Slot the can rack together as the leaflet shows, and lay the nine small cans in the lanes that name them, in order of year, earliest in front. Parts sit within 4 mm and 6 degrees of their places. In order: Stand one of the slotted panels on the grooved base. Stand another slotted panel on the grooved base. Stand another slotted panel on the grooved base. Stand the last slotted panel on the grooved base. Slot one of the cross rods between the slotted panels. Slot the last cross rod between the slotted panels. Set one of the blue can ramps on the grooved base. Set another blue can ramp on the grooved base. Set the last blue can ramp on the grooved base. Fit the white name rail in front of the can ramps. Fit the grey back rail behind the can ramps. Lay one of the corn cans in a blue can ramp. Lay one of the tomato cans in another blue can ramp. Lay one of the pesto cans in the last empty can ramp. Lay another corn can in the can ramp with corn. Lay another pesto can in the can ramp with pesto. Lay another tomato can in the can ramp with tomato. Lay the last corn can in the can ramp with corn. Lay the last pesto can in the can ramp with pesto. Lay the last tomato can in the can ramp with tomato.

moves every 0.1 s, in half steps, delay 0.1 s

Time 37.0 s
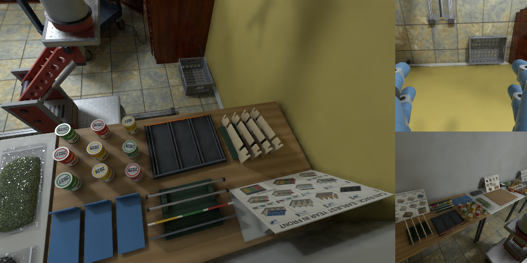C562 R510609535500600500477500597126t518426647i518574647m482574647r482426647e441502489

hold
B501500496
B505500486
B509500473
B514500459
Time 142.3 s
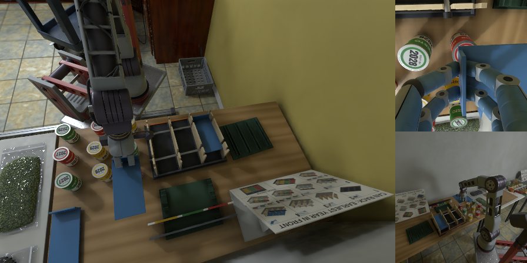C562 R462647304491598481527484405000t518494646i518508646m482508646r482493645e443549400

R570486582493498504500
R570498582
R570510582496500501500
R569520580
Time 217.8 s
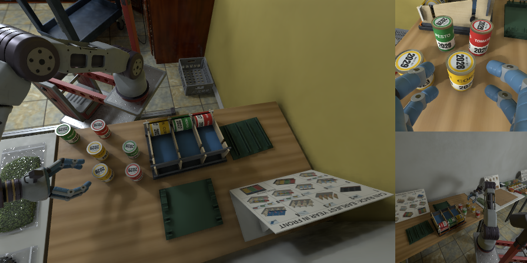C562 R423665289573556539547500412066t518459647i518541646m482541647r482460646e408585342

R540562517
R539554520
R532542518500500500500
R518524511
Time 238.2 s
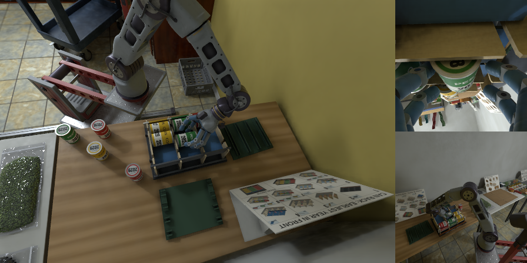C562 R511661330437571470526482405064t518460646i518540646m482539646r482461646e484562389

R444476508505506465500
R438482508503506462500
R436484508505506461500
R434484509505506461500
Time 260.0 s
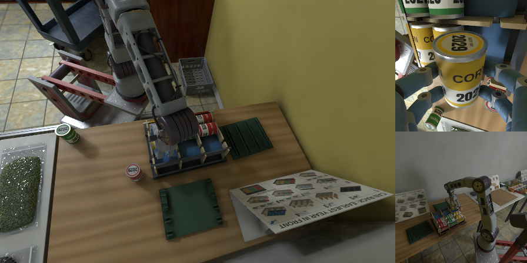C562 R486651318473593524526531408047t519468646i518531646m482530646r482469646e460557379

R500498500500500500500
hold
R500500500
R496508499
R494516500
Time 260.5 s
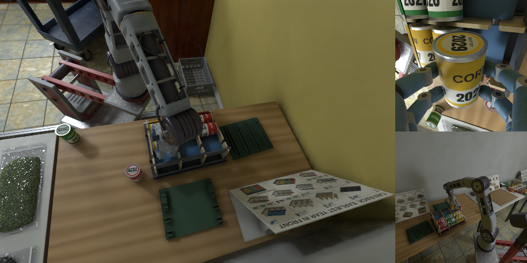C562 R486651318472593524526531408047t519468646i518531646m482530646r482469646e460557379

R498516499
R499512498
R494510495
R490510495
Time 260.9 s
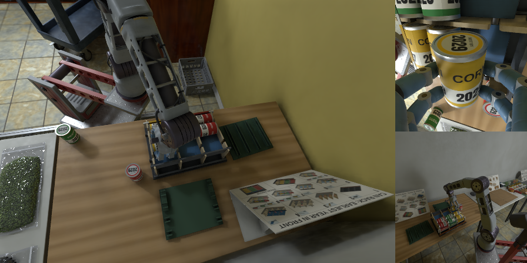C562 R485655317472593524526531408047t518468646i518531646m482530646r482469646e460557377

R496512495499498504500
R504516499497496511500
R510518499494494516500
R515518500495494518500
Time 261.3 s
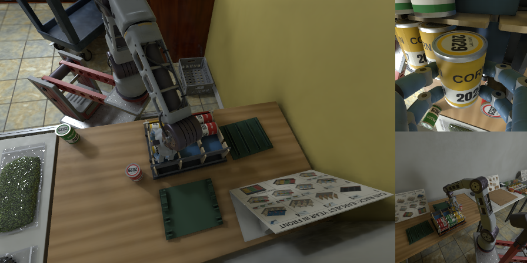C562 R485658316465591521526531408047t519468646i518531646m482530646r482469646e463559376

R511512501497496511500
Rt500517495i500474491m500475492r500525492
R500498500498500501500t500506499i500491498m500491498r500509498
Rt500499500i500500501m500500501r500500501
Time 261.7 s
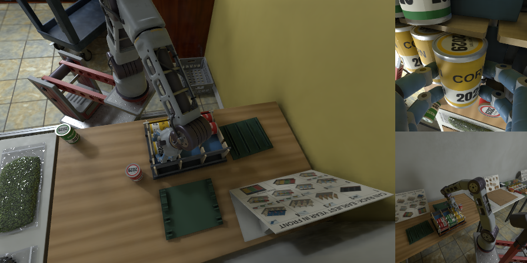C562 R486660316460590519526531408047t519468646i518532646m482530646r482469646e465560375

R501496502498500499500i500501500m500501500r500499500
R501496502496500499500i500499500
R500496500496500499500i500499499
R500498500498500499500t500498500i500499500m500501500r500498500
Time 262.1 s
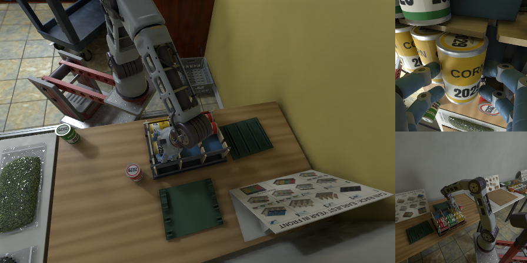C562 R487659317460590516526528408052t519467646i518535647m482532646r482468646e465559376

R499496502498500499500t500496500i500502499m500504500r500496500
R499496502496500499500t500499500i500498499m500501500r500498500
R501496502496500499500t500497500i500500499m500505500r500495500
R501498502498500499500t500497501
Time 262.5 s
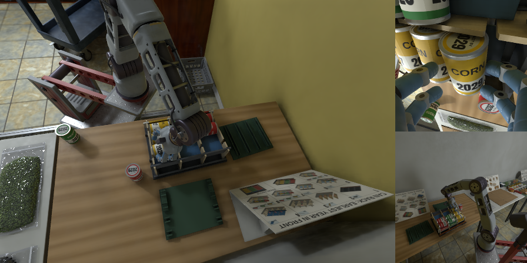C562 R486659317461591514526525407058t519465646i518538646m482534646r482465646e464558378

R498498501498500499500i500501500m500505500r500496500
Rm500503501
R500500500t500499500i500500501r500498501
hold
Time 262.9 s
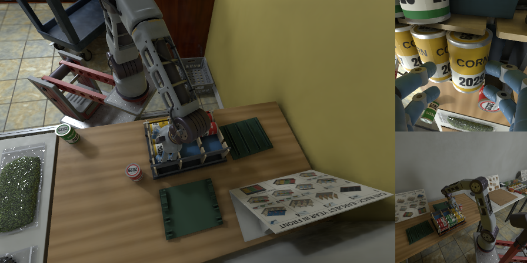C562 R486658317462592513526524407062t519461647i518539646m482539647r482461646e463558379

R500496500
R499472498502498499500
R497448497506496498500t500498500i500502500m500502500r500499500
R479452498513490494500
R458472500522482489500
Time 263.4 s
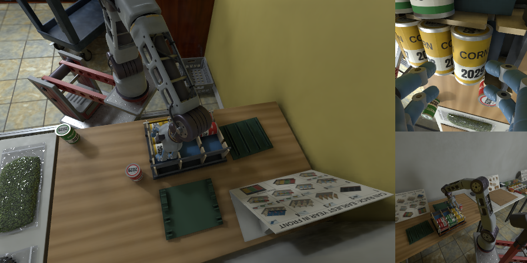C562 R486653316462592514528525407063t519460647i518539647m482539647r482460647e462557380

R448486501528478488500r500499500
R448492501528478488500
R449494502528478488500
R449496504528478488500
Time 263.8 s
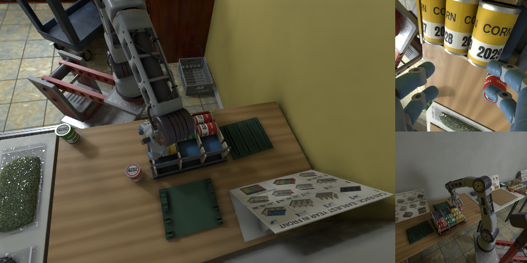C562 R475648317468591527546540420066t519459647i518541647m482541647r482459647e456556378

R449500502526478488500
R449502502526480488500
R449504502528480488500
R448506501528478488500
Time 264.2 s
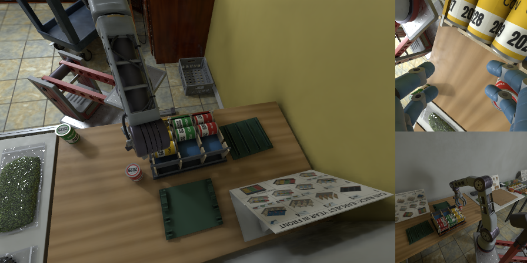C562 R464648318471587540561549438066t519459647i518541647m482541647r482459647e452557374

R448508499528478488500
R448510501528478488500
R448512501526478488500
R449510502526478488500
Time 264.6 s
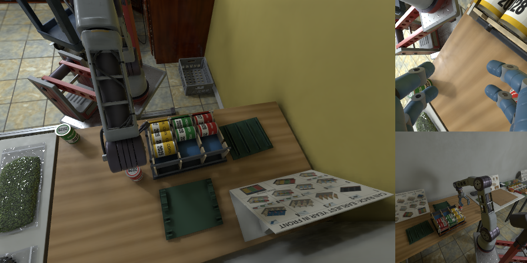C562 R452650318471580552575553460066t519459647i518541647m482541647r482459647e449560368

R451512502528478488500
R450512500528478488500
R448512501526478488500
R449512502526478488500
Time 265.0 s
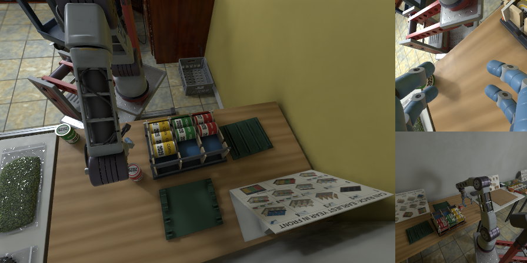C562 R441652319469571563585551484066t519459647i518541647m482541647r482459647e446564361

R449512504528476488500
R449512504528476488500
R451510502526478488500
R450510500526478490500
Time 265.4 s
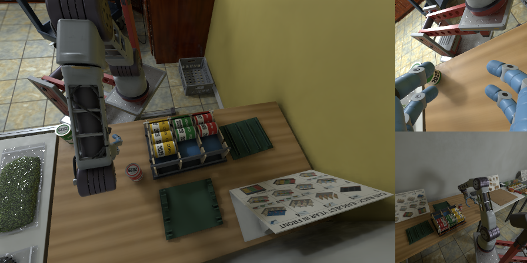C562 R430654320464561571590543508066t519459647i518541647m482541647r482459647e444567355

R450510500526478488500
R450512500528478488500
R449512502528478488500
R449514502526478488500
